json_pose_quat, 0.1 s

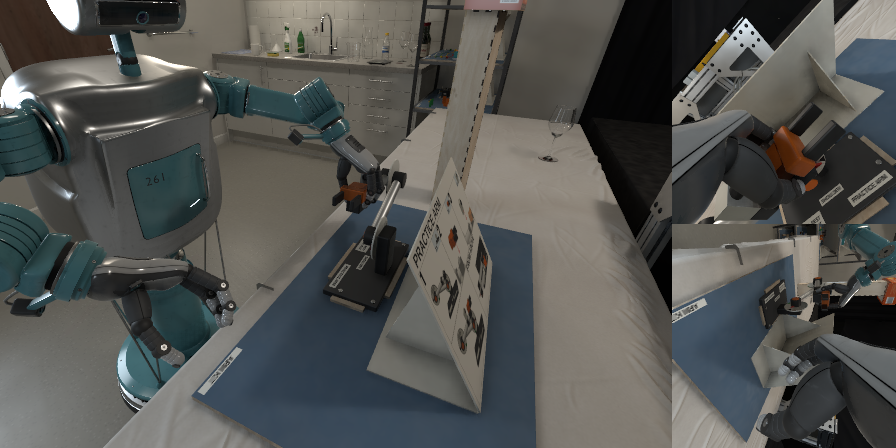R 569 -300 211, 70 -6 -71, 8 100 0, 55, tips 16 12 124, 21 82 125, 5 81 125. L 592 125 213, 1 2 -100, -100 -5 -1, 26, tips 15 -24 124, 21 -65 125, 4 -66 126. Base. Camera 850 -476 558, -39 75 -53, 88 47 1
{"right": {"position": [0.569, -0.300, 0.211], "rotation": [0.381, 0.037, 0.924, -0.016], "gripper": 0.055, "thumb": [0.016, 0.012, 0.124], "index": [0.021, 0.082, 0.125], "middle": [0.005, 0.081, 0.125]}, "left": {"position": [0.592, 0.125, 0.213], "rotation": [0.009, -0.723, 0.691, 0.002], "gripper": 0.026, "thumb": [0.015, -0.024, 0.124], "index": [0.021, -0.065, 0.125], "middle": [0.004, -0.066, 0.126]}, "base": [0.000, 0.000, 0.000]}

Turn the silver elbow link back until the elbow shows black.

{"right": {"thumb": [0.016, 0.011, 0.124], "middle": [0.005, 0.082, 0.125]}, "left": {"position": [0.591, 0.128, 0.201], "rotation": [0.023, -0.722, 0.691, 0.025], "gripper": 0.011, "thumb": [0.014, -0.053, 0.114], "index": [0.020, -0.046, 0.119], "middle": [0.005, -0.053, 0.121]}}
